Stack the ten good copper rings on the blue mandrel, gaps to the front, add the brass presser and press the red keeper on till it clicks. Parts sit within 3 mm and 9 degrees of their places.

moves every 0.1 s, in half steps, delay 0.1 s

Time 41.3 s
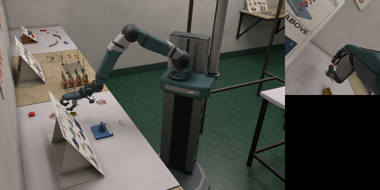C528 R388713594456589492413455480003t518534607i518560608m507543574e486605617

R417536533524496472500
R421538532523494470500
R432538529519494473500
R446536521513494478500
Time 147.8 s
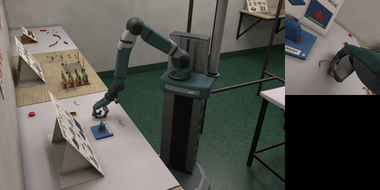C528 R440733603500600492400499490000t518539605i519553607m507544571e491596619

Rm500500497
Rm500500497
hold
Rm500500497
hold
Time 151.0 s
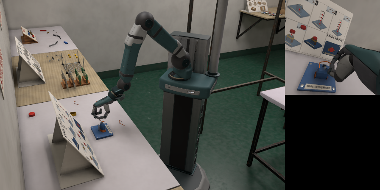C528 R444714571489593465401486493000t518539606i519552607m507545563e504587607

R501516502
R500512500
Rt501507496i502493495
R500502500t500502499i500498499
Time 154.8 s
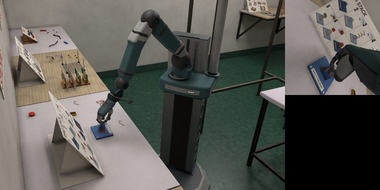C528 R452713562488599512430500429000t517539607i520551608m506544574e511583602

R500500500500500500500t502514492i502487491
Rt502514491i502487491m500500497
Rt502514491m500500497
Rm500500497
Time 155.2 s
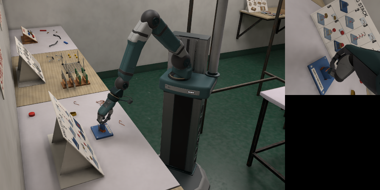C528 R452713562487598512430500428000t517540606i520550607m506544571e511583602

Rm500500497
Rm500500497
Rm500500497
Rm500500497
Rm500500497
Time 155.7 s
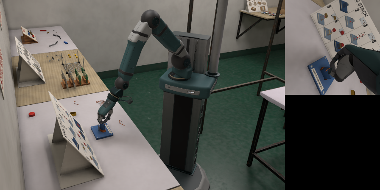C528 R452713562487598512430500428000t517540606i520550607m506544566e511583602

R500502503494508499500m500501498
R500504507489514498500m500501498
R501504512484520499500
R500504513480524500500
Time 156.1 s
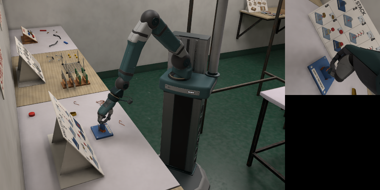C528 R452713563488599509427498432000t517540606i520550607m506545563e511583603

R500504513477526500500
R498504514477526500500i503488491
R498504514477524500500
R500506513480522500500
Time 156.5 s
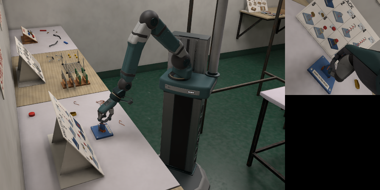C528 R452714565489599496416489447000t517540606i519550607m506545562e509584603

R500508510484516499500
R500510507490510500500
R500510503496506501500
R500512503
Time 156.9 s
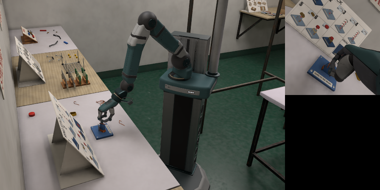C528 R452715567488598486410483459000t517540606i519550607m506545562e507586604

R498512501500500500500
R500510500
R498506497
R494502495
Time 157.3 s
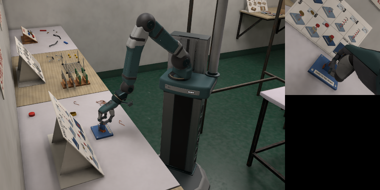C528 R452718567488598485410483460000t517540606i519550607m506545562e506587603

R490500493
R488498491
R490498493
R491498492
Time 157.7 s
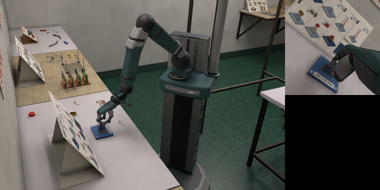C528 R450718565488598485410483460000t517540606i519550607m506545562e505588602

R493500490
R497502490500498500500
R500504490
R503506490500498500500
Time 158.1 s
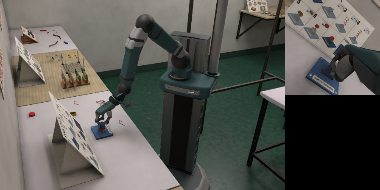C528 R449718564488598485410483459000t517540606i519550607m506545562e505588602

R502508493
hold
hold
R501512494
R502516493500498500500
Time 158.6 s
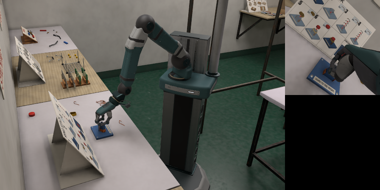C528 R449718563488598484411483458000t516541606i519550607m506545562e505589601

R502520493
R501518494
R500512497
R502510496500498500500
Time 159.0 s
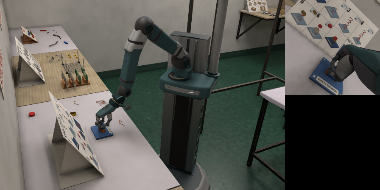C528 R449721561488598485411483457000t517541606i519550607m506545562e504591600

R504496492501496502500
R504480489502492503500
R507472492510486507500
R509476496517478512500
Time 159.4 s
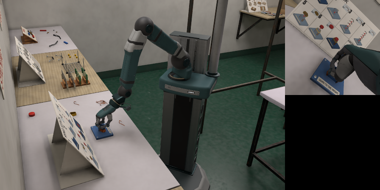C528 R450720560488598485413482455000t517541606i519550607m506545562e504590599

R508480497519474516500
R506486498520474517500
R506490501523472518500
R507494502523472518500
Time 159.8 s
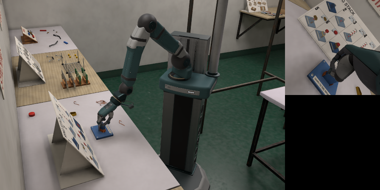C528 R451716560479598495423481439000t517541606i519550607m506545562e508587600

R506496501523472518500
R506496501522474519500
R505496504522474519500
R505498504522474519500
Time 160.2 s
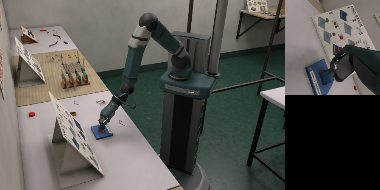C528 R451714561467594506440483422000t517541606i519550607m506545562e509586600

R506498501520474517500
R506498501519476516500
R504498502517482512500
R502498503512486509500
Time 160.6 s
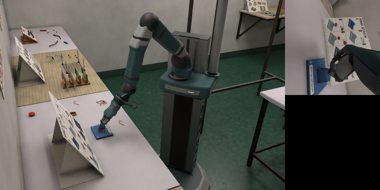C528 R452714561453588512457490410000t517541606i519550607m506545562e510586599

R501500502506492505500
hold
hold
hold
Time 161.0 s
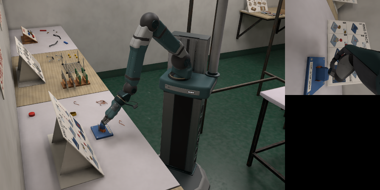C528 R452714562449585514463493407000t517541606i519550607m506545562e510586599

hold
R499484506497502500500t503512493i502490493m500500501
R497470512496506501500t502505497i501497497m500500504
R494466532487514502500t501497500i499507500m500499508
R488474554478524504500t501493501i499510501m500498509
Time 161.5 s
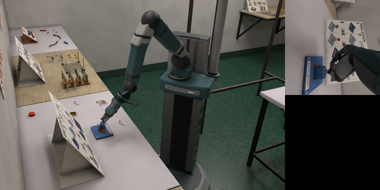C528 R452710563449585514461491409000t517541606i520550607m506545565e512583601

R482482576472534506500m500499508
R480486593466538508500t500496501i499504501m500499503
R479490601463542511500m500501502
R478492604462542509500
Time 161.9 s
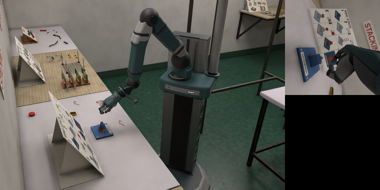C528 R449706579447585508441470425002t518534607i518559608m506543573e510582607

R475498609465544504500
R474506615466546495500
R472512616467546490500
R474516615469546486500
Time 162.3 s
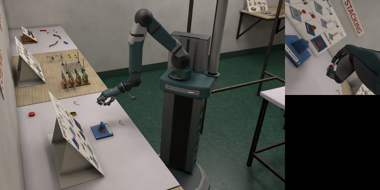C528 R444706600449586502422455457003t517534607i518560608m507544574e503585616

R476520614471546482500
R474522612472546479500
R475524607473544475500
R478530600474544469500
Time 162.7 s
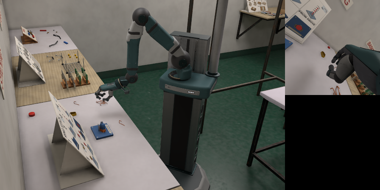C528 R440710622461592498408461494003t517534607i518560608m507544574e500586628

R478532594476542465500
R480534590478540464500
R482534586478538464500
R484534585478538464500
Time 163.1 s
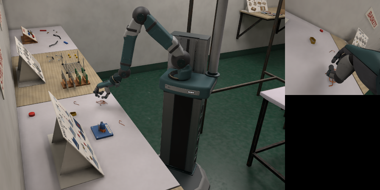C528 R436717639482598489405486526003t517534607i518560608m507544574e499586637

R485532576481534469500
R488534564485530476500
R493534543491520484500
R497534525496510491500
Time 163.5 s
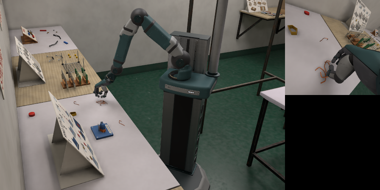C528 R434724652498597478413509548003t517534607i518560608m507544574e497590645

R500522513
hold
R501500502500500500500
hold
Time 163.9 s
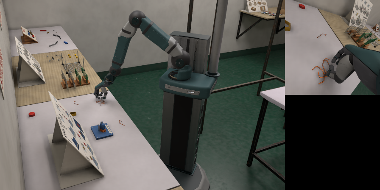C528 R434728654500597477414512550003t517534607i518560608m507544574e494593647

hold
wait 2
R500512500
R500524500
R500524500
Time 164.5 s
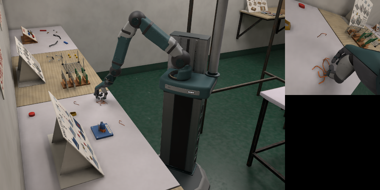C528 R434730654500597477414512550003t517534607i518560608m507544574e494594648

R500512500
R500504500
Rt500505500i501495500
hold
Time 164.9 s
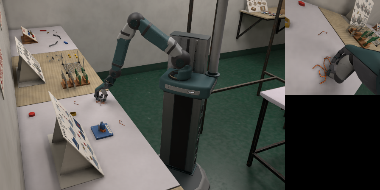C528 R434732654500597477414512550002t518535606i518559608m507544574e492596648

Ri500495500
Ri500495500
Ri500500499
Rt500502500i500501499
